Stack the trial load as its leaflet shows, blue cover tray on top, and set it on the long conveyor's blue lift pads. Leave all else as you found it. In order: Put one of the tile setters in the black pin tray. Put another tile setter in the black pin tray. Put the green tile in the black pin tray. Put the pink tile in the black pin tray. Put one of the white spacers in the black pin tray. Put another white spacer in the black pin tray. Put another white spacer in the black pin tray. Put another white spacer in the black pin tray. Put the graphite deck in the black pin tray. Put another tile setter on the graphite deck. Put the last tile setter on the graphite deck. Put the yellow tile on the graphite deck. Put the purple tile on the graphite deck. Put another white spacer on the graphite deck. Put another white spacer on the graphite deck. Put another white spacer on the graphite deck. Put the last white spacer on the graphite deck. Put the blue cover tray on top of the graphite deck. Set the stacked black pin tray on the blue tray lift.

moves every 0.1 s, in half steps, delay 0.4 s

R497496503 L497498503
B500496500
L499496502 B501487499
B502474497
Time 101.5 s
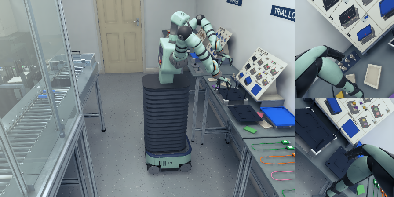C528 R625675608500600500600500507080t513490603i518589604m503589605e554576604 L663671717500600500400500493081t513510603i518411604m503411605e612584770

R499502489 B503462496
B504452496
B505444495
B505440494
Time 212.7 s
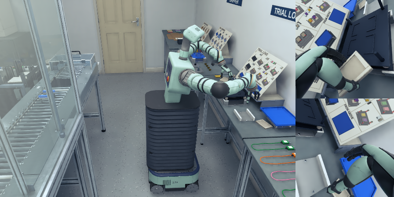C528 R668684581501600500584499554076t513495604i518583605m503584605e592634521 L658690686501600500430501571053t513495605i518430605m503429605e610638771

L505508449500554500500
L503512457498544499500
L501512472498530499500
L499510486498516499500
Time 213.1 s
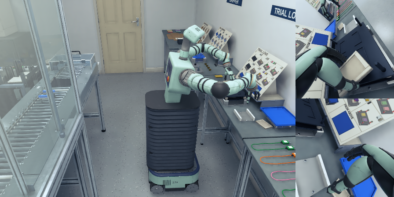C528 R668684581500600500584499554076t513495604i518583605m503584605e592634521 L659691673500600499468501595053t513495605i518430605m503429605e620643763

hold
hold
hold
hold
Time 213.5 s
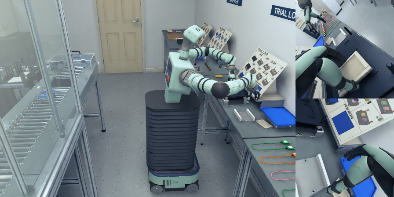C528 R668684581500600500584499554076t513495604i518583605m503584605e592634521 L660694664500600498497502600053t513495605i518430605m503429605e628649754

L499500502
L499502502501500498500
L497502500501502498500
L497502500500502497500
L499504502t499484499i499511499m501506499
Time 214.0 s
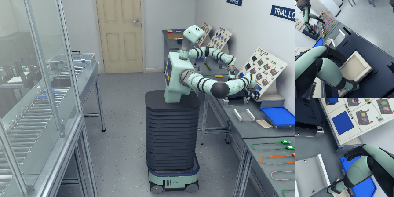C528 R668684581500600500584499554076t513495604i518583605m503584605e592634521 L660695664500600498498502600053t513495605i518430605m503429605e629650753

L499506502501500498500
L497504500
L497500500
hold
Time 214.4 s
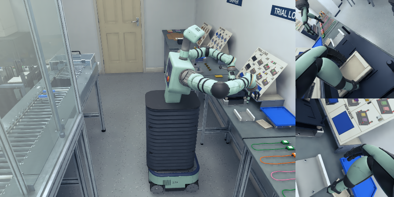C528 R668684581500600500584499554076t513495604i518583605m503584605e592634521 L661696664501600499499501600053t513495605i518430605m503429605e629650753

L499498502
hold
hold
R499506492500502500500t500498500i500502500m500502500 Lt500488500i500508500m500504500
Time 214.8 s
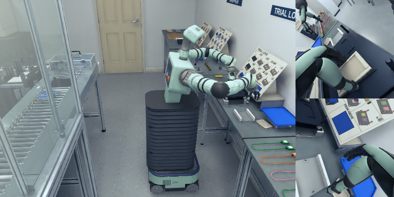C528 R668684581500600500584499554076t513495604i518583605m503584605e592634521 L661697664502600499499501600053t512495605i517430605m504429605e629651753

R501518480500504500500t500496500i500504500m500504500 Lt500496500i500503500m500501500
R503534463500508500500 Lt500501500i500499500m500499500
R505550446500512500500 Lt500501500i500499500m500499500
R507560431499514502500 L497488503t500502500i500498500m500498500
